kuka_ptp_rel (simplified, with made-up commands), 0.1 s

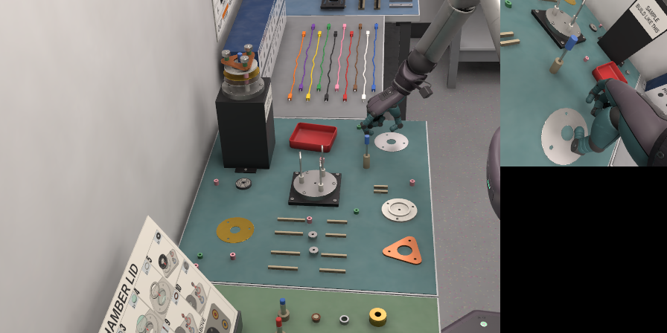R joints 59 49 7 102 60 36 -130, 419 -287 36, 0 0 -100, 91 40 0, 30, tips 16 16 108, 16 78 110, 6 44 74, -10 40 66, -21 39 59. Torso joints 754. Base. Camera 308 1378 1180, 23 -77 -60, -97 -23 -8

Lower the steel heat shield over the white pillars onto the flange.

PTP_REL {A1 0.03, A2 0.76, A3 0.06, A4 -0.22, A5 0.50, A6 -0.31, A7 -0.75}
GRIP(29.0)
SET_little({little_x 0.9, little_y 0.0, little_z 0.3})
